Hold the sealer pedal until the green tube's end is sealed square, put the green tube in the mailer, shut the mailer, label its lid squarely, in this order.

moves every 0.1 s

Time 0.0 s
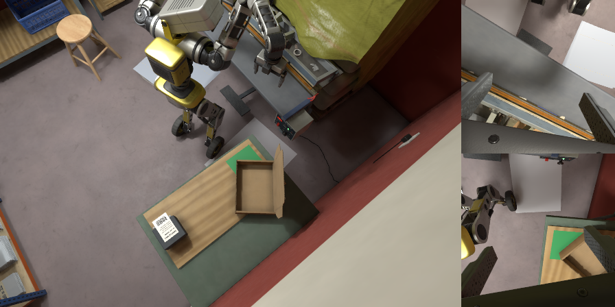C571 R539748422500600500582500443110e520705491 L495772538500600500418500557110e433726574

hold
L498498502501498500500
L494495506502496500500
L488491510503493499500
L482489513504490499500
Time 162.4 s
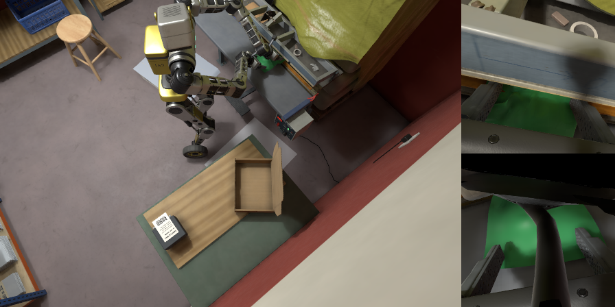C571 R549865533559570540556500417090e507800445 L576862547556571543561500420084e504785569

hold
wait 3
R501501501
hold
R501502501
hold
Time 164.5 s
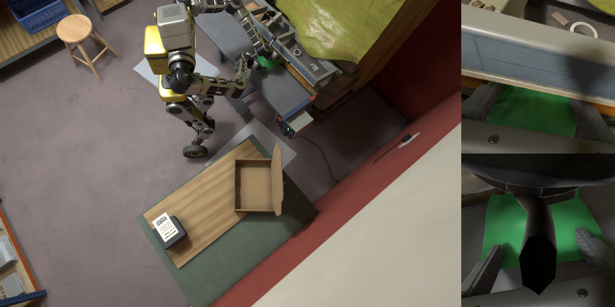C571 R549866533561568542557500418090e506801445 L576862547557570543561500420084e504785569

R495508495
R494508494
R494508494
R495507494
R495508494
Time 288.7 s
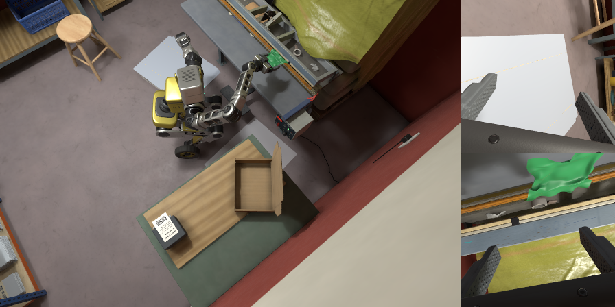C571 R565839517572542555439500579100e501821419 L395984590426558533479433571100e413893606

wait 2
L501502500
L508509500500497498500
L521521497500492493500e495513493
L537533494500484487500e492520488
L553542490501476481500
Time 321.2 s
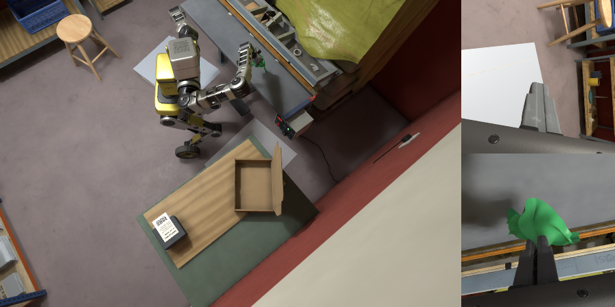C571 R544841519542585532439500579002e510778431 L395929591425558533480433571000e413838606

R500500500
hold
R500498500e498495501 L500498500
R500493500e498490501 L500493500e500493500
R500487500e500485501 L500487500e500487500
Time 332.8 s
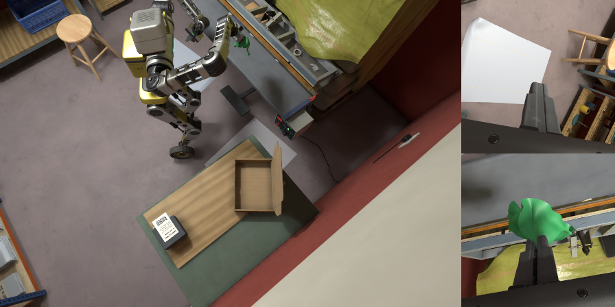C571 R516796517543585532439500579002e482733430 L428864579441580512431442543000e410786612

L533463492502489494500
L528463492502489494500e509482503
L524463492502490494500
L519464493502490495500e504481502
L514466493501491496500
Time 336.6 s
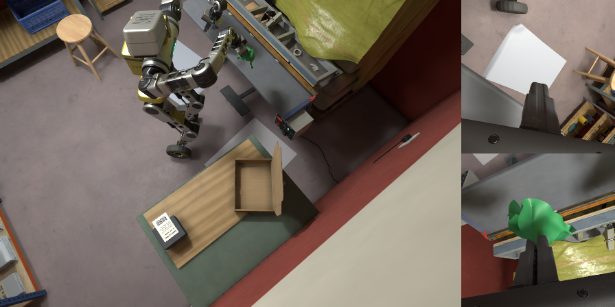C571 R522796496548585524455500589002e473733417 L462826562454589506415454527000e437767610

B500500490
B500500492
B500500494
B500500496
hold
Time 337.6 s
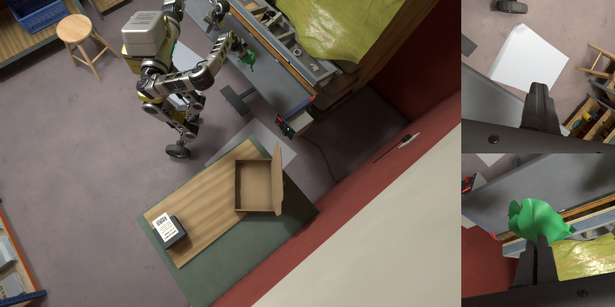C571 R522796491549585522459500591002e470733413 L465826559455589508416454531000e442767608

B500500488
B501500486
B501500485
B501500484
B500500483
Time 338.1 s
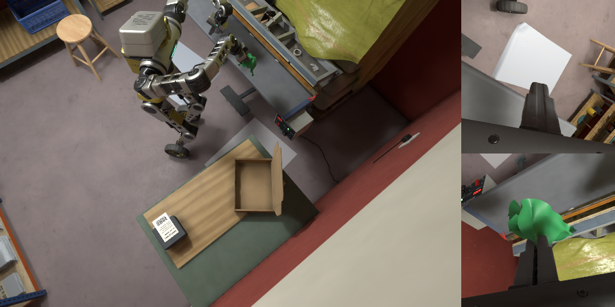C571 R523796484550585519464500593002e466733410 L469826555455589511418454535000e449767606

B500500483
B500500483
B501500484
B501500484
B501500486
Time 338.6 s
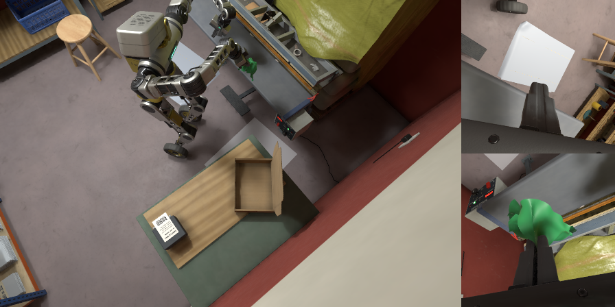C571 R523796476551585516469500595002e462733406 L474826551456589514421454540000e457767603

B500500488
B500500490
B500500491
B500500494
B500500497
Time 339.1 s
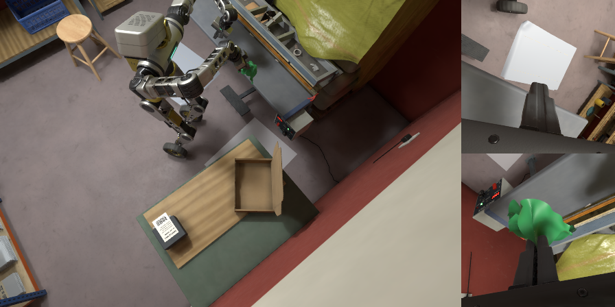C571 R523796473551585515473500596002e459733404 L476826549456589515422454543000e461767601

B500500498
B501500495
B501500489
B501500482
B501500475
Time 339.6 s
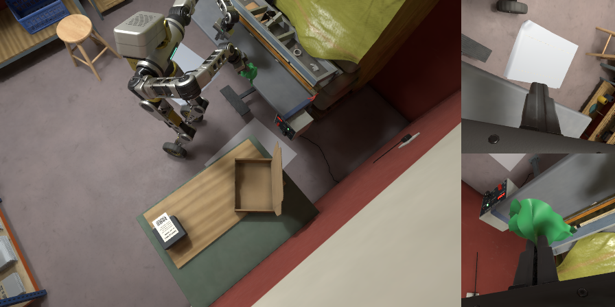C571 R522796468552585512476500597002e457733402 L479826546457589517424454546000e465767599

B501500469
R500500499 L501500500 B501500463
B501500457
B502500451
L500500499 B502500445
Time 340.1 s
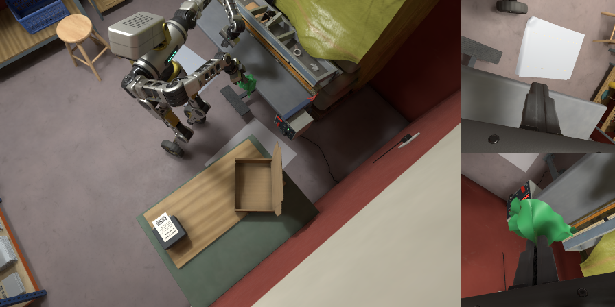C571 R519796449553584504492500600002e445733395 L489826533460589523432454557000e482767588

B502500440
R500500499 B502500436
B502500432
B503499427
B503499424
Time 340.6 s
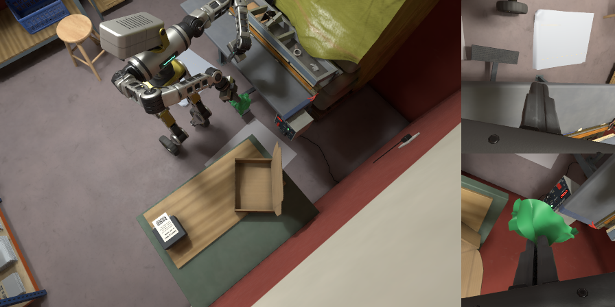C571 R508796420553585491517500598002e423733387 L500826509467589533448454573000e507768565

L500500499 B503500421
B503500419
B503500417
B503500415
R499500500500501500500 B503500414
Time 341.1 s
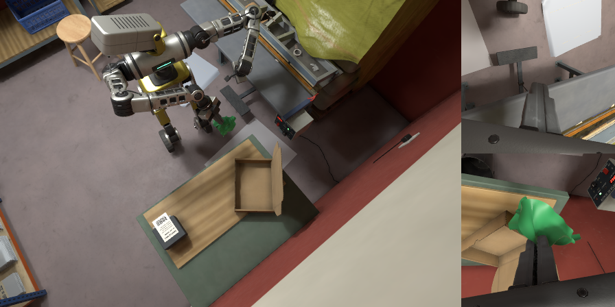C571 R485796391548584475546500589002e395733384 L505826477479589541473454585000e528768529

B503500414
B503499415
B503499415
B503500416
B503500418
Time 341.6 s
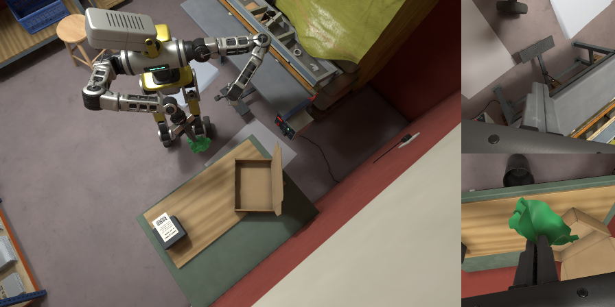C571 R456796370538585462570500571002e366733392 L500826448491589545498454589000e538768487

B503500421
B502500423
B502500426
B502500430
B503500435
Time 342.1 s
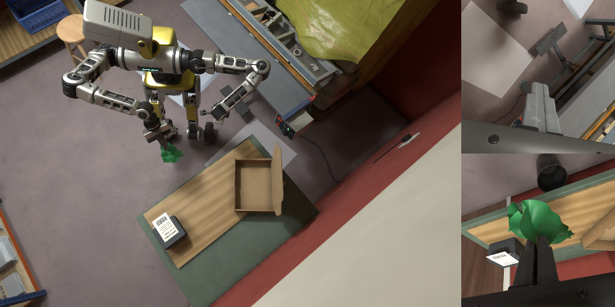C571 R424796360526584453587500549002e343733405 L488826422505589546523454586000e535768448

B503500439
B502500444
B501499449
B501499455
B502500460
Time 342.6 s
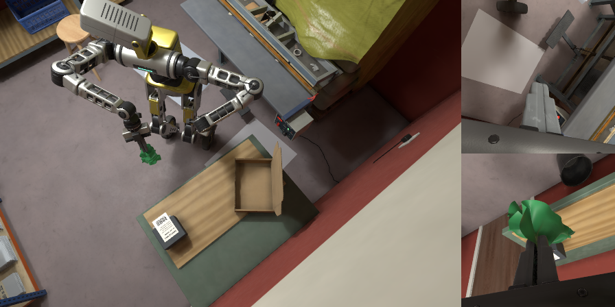C571 R398796358515585449596500528002e329733419 L473826405514589544541454579000e526768422

R501500499 L501500500 B502501467
B501500473
B500500480
L500500501 B500500486
R501500500500499500500 B500500493
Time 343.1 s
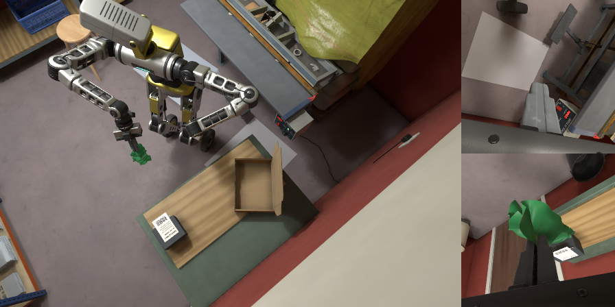C571 R388796358511585448598500521002e324733426 L468826399518589542548454575000e520767411

B503500501
B510500513
B520500526
L501500499 B530501538
R500501499 B539502548
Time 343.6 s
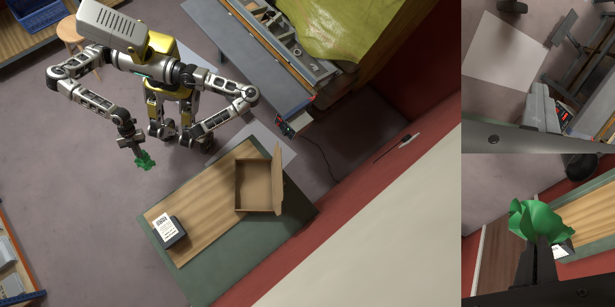C571 R395796348516584449595500530002e325733413 L471825396514589544541455579000e522767412

R501501499 B547502558
L500501500 B553503566
B557504572
R501500500 B560504576
B561504578
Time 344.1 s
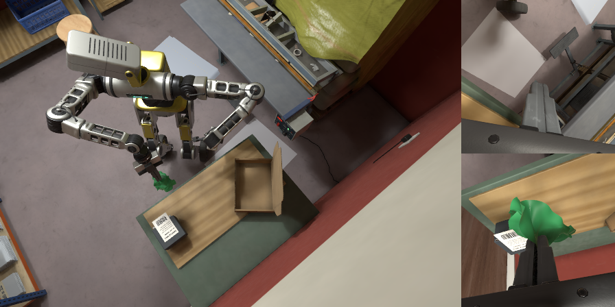C571 R421796321528585455585500553002e336733368 L481826387502589546519455587000e526766415

B561505577
B558505574
B554504570
B549503563
B543502554
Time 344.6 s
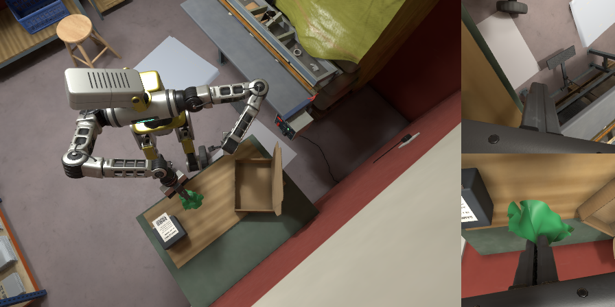C571 R453796302539585464568500573002e359733323 L494826381490589545496455589000e531766420

B534501543
B525501532
R499499501 B515500520
R499499500 B506500509
L499499499 B501500508
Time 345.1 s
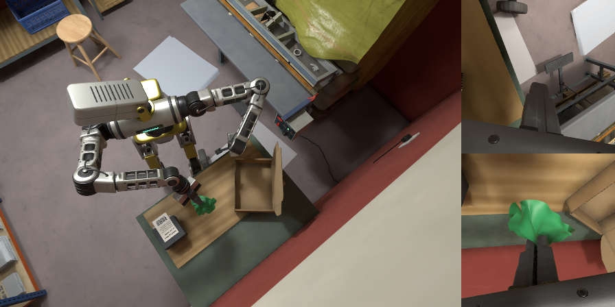C571 R465796297542585467561500579002e372733308 L499826379486589544488454588000e532766422

B499500516
R500501500 B500500529
R500501500 L501501501 B500500540
R501500501 B501500551
B500500559
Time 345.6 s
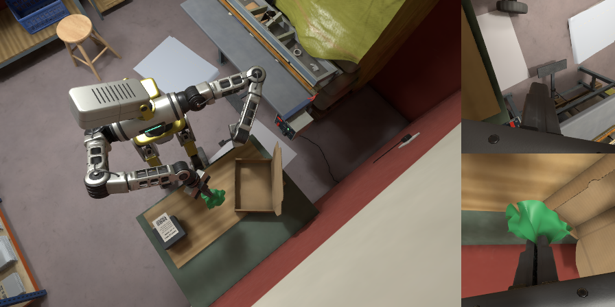C571 R476796305546585472552500586002e383733305 L500826391481589542478454586000e528767437

L500500501 B500500567
B500500572
B500500576
B500500579
B500500580
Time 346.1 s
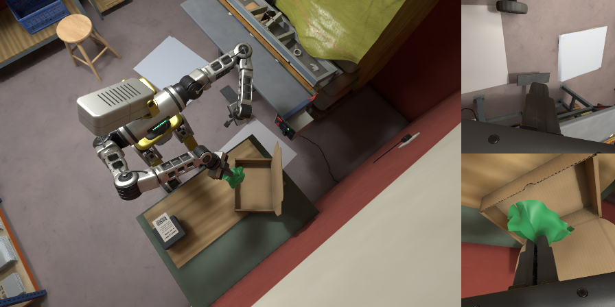C571 R501796332552585487524500597002e409733303 L499826421470589535454455576000e514766470

B500500578
R500500500 B500500574
B500499569
B500499563
B500500555
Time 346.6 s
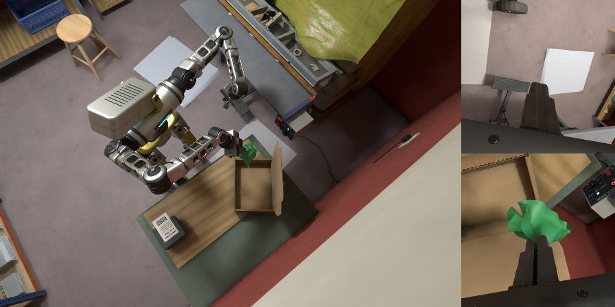C571 R514796357553585500500500600002e434733308 L491826443462589526437455563000e491766496

B500501546
B500500535
R500500499 B500500524
R499500498 B500500512
L501500499
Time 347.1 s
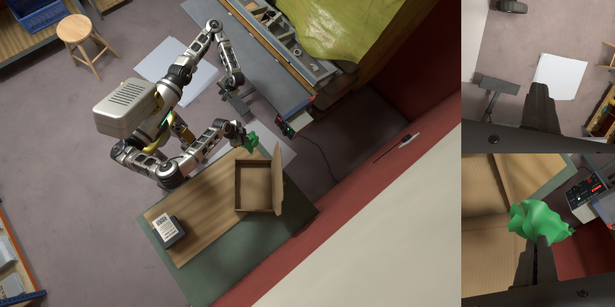C571 R519796370553585506488500599002e445733313 L485826453459589522430455555000e479766506

hold
hold
hold
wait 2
R501500495
R503500490500501500500
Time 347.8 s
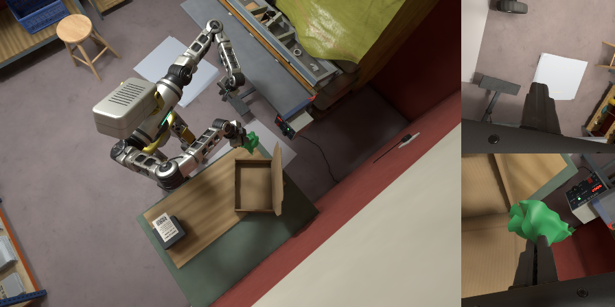C571 R519796370553585506488500599002e444733312 L485826453460589522430454555000e479767506

R505500483500502500500
R506500479500503500500
R507500474500504500500
R508500472500504500500
R508499469500504500500
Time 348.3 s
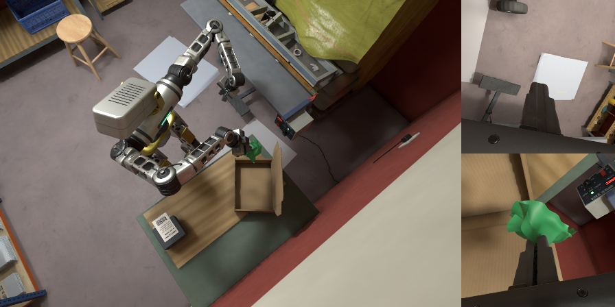C571 R522796359553585503494500600002e442735306 L485826453459589522430454555000e479767506

R507500469500503500500
R507500469500503500500
R507500471500504500500
R506502472
R504505472500502500500
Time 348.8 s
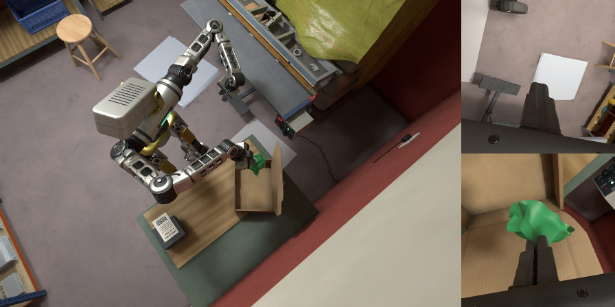C571 R526796341553585500500500600002e438738300 L485826453459589522430454555000e479767506

R502509472
R501513473500501500500
R500515473
R500516474e493507490
R500519477
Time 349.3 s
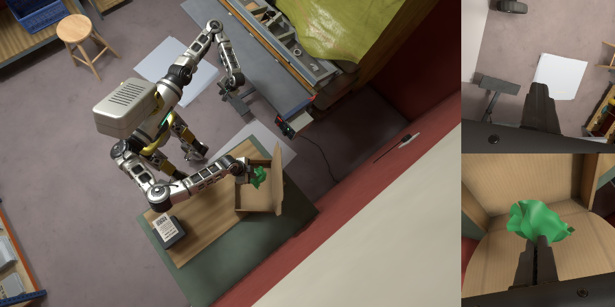C571 R526802328553585499502500600002e435743293 L485826453459589522430454555000e479767506

R500522482
R500527489
R501530496
R500531501
R500530503
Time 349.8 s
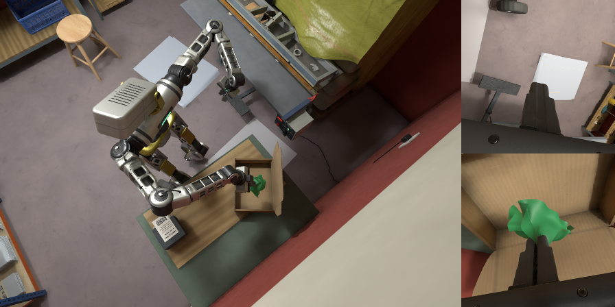C571 R526817322553585499502500600002e435750291 L485826453460589522430454555000e479767506

R500529504
R500529506
R500529509
R501528511
R501524510e510510508
